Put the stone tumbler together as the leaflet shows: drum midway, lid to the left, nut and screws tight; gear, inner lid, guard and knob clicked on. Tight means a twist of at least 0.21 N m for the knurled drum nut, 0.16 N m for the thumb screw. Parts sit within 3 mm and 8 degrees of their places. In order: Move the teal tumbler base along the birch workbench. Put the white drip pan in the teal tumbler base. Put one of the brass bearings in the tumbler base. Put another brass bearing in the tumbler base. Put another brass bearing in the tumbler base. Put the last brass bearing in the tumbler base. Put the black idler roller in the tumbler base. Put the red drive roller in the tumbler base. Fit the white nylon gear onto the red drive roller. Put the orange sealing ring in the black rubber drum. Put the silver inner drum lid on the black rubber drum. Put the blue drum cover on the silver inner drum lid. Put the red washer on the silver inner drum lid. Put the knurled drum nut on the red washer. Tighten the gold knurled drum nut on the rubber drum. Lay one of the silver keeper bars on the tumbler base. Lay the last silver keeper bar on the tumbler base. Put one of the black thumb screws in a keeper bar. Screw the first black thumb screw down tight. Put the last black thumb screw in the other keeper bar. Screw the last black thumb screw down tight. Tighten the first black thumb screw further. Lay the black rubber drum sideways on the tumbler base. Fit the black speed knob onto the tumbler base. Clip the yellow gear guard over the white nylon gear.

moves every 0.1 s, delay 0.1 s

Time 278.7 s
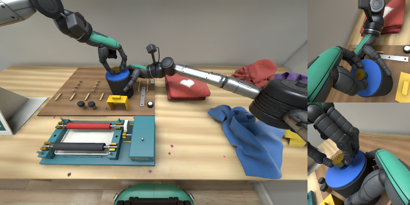C550 R461575342423545455449500586095t515490623i521600626m504599626r488597622l472594607e576547289 L463557342500600499440500420032t517477624i524431625m506428625r491459557l478460552e387515264 E500534

L500500500500444500500t498501500i500498501r499499504
L500499501501442501500r499500506e525478519
L500499500501441501500i500498500r500501504l500500502
L500498500500440501500i500499500r500501503e541479528
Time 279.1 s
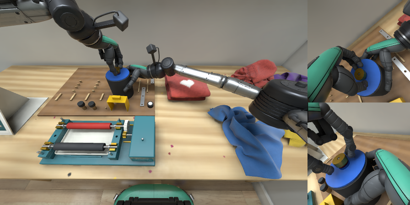C550 R461575342423545455449500586095t515490623i521600626m504599626r488597622l472594607e576547289 L463557342501600499513499401034t516478625i524429625m506428625r490459563l479461555e395508270 E500534

L500499500499440501500t499498500i500501500m500501500r500500503l500500504
L500498500499448502500t499494500i500504500m500505500
L500499499499460502500i500505500e536493519
L500499499500484502500t500495500i500505500m500505500
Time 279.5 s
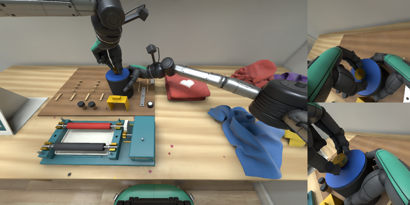C550 R461575342423545455449500586095t515490623i521600626m504599626r488597622l472594607e576547289 L462557342501600500578499437029t515474625i524431625m506431625r490460566l478461559e411504280 E500534

L500499499500509501500t500495500i500505500m501500500
L499500499500533500500t500499500i500501500m500501500
L499500499500549500500t501494498i499503499m500504498r500500499l500500499
L499500499500557500500t501489496i499505498m500507497r500500497l500500497e456513472
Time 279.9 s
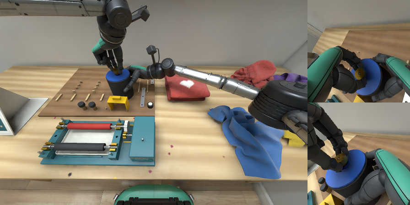C550 R461576342423545455449500586095t515490623i521600626m504599626r488597622l472594607e576547289 L463557342501600500571499429025t515472625i524433626m506431626r490460566l479461559e407504278 E500534

L499500499500560500500t500486495i499506498m500508497l501500497
L500499499500560500500t499486496r500500497
L500499500500558500500r500500497l501499498e472520478
L500499500500556499500r500500497l501499498
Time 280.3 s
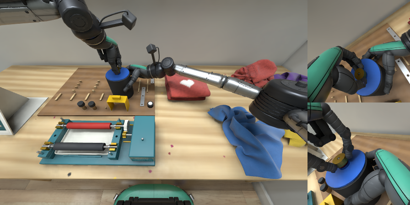C550 R462575342423545455449500586095t515490623i521600626m504599626r488597622l472594607e576547289 L463557341499600499487499401022t516471624i523435625m506433625r490460563l479461556e389512266 E500534

L499499500501554499500r500500497l500500498
L500499501501554498500i500504499m500506498r500500497l500500498
L500499501500554499500
L500499501500550499500t499486496r500499498l500499498
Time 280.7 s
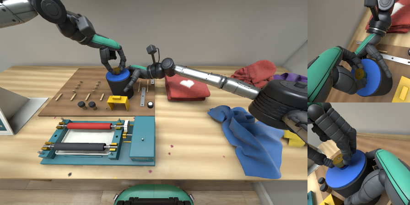C550 R462575343423545455449500586095t515490623i521601626m504599626r488597622l472594607e576547289 L462557342499600500423499436023t516472624i524435625m506433625r490460559l479460553e388519266 E500534

L501499501500532498500
L501499501500513498500
L501499500t498486496r499499499l500499499
hold
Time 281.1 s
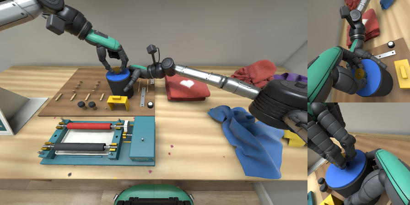C550 R462575343423545455450500586095t516490623i521601626m504599626r488597622l472594607e576547289 L462557342501600500405500469023t516472624i524435625m506433625r491459558l479459552e390522270 E500534

hold
L501499501500514500500r500499499
L501499501500537501500
L502499501500547500500
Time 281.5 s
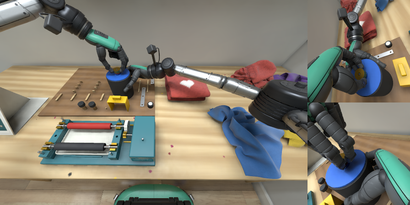C550 R462575343423545455449500586095t515490623i521601626m504599626r488597622l472594607e576547289 L462557342500600500402500481023t516472624i524435625m506433625r490458556l478458551e391522271 E500534

L502499500500541499500t497487496r500499499
L502499500499519499500t499494499i500502500m500503500
L501499500499494500500t501500500i500499500m500499500r500501500
L501499500500470501500t500501500r500501500e479497483
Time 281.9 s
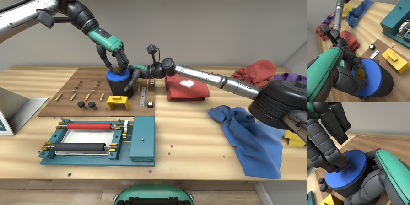C550 R462575343423545455449500586095t515490623i521601626m504599626r488597622l472594607e576547289 L462557342501600500403501523024t516473624i524435625m506433625r490457556l478458551e401524279 E500534

L501500499500452501500t499501500i500498500m500498500
L501500499500445500500t499500500i500498500m500497500e469490468
L501499499500444499500t501501500i500496500m500496500
L500498499501445499500t501502499m500498500
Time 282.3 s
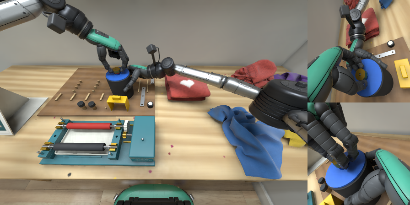C550 R462575342423545455449500586095t515490623i521600626m504599626r488597622l472594607e576547289 L462557342499600499413499451030t515476625i524432625m506430625r490458556l478458551e389521268 E500534

L501499499501445500500m500499500
L500499499501445500500r500500501l500500501e501483497
L500500500500444500500t499501500i500499500m500499500r500502503l500502504
L500499500500443500500i500498500r500501505l500501503
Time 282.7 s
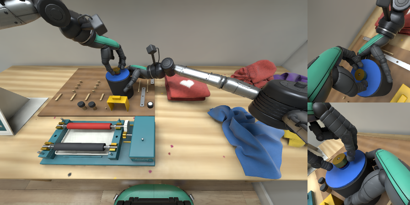C550 R461575342423545455449500586095t515490623i521600626m504599626r488597622l472594607e576547289 L462557342500600499462500408033t516478624i524430625m506429625r490458557l478458552e387517265 E500534

L500499500500442501500r500501504l501502505e528478522
L500499500500440501500l500500503
L500499500500439502500r500500502l500500503
L500499500500442502500t500498500i500502500m500503500r500500505l501501503e545488529
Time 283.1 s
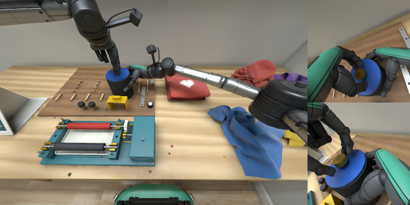C550 R461575342423545455449500586095t515490623i521600626m504599626r488597622l472594607e576547289 L463557342502600499550499413035t515479624i524428625m506428625r490460562l478460557e401508275 E500534

L500499500500453502500t500496500i500503500m500504500
L500499499499468502500i500503500m500504500e530487512
L500499499499494501500t500497500i500503500m500504500
L499499499500519501500t500497500i500503500m500499500e489492490
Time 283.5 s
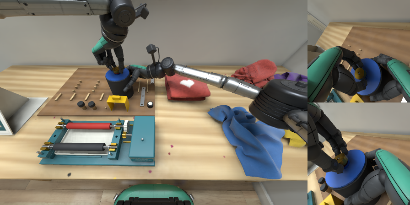C550 R461575342423545455449500586095t515490623i521600626m504599626r488597622l472594607e576547289 L463557342500600500584499445029t515475624i524431625m506430625r490460566l479461560e411505280 E500534

L499500499500540500500i500503501m500500499
L499499499500553500500t500497501i500504501m500499500
L499499499500559500500t499497500i500505500
L499500499500559500500t500499500i499502499m500501500
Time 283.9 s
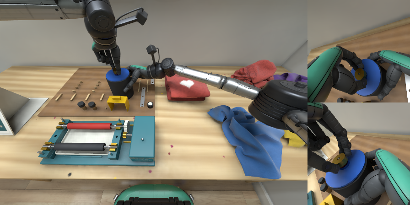C550 R461575342423545455449500586095t515490623i521600626m504599626r488597622l472594607e576547289 L463557342500600499530499405025t516473625i524435626m506430625r490460566l479461560e397507272 E500534

L499500500500558499500t500493498i499504499m500504499r500500498l500499499
L499500500500557499500t500488496i499505498m500506498r500500497l500500497e477519480
L498499500501556499500t499487496i499506498r500500497
L498499501501554499500t498486496i499506498m500506498r500500497l501500497
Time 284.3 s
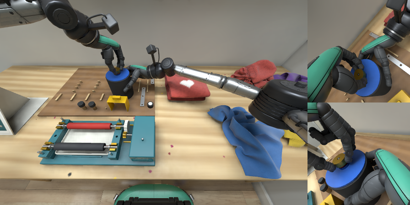C550 R461575342423545455449500586095t516490623i521600626m504599626r488597622l472594607e576547289 L463557341499600499461499408022t517471624i524437625m506432625r490460564l479461558e389514265 E500534

L499499502500553499500r500500497
L499499502500554499500r500500497l501499498
L500499502500556499500r500500497l500500498
L500499502500558499500l500500498
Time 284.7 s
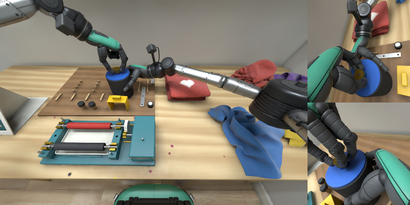C550 R462575343423545455450500586095t516490623i521601626m504599626r488597622l472594607e576547289 L462557342499600500405499468021t518471624i523437625m506433625r490460560l479460554e390521270 E500534

L501499501500553498500t497487496i500505499r500499497l500500498
L501499501499543498500e531503526
Lt498493498i500502499m500503499r500500499
L502499500500497500500t500500501i499500500m500501500r500501501l500500501
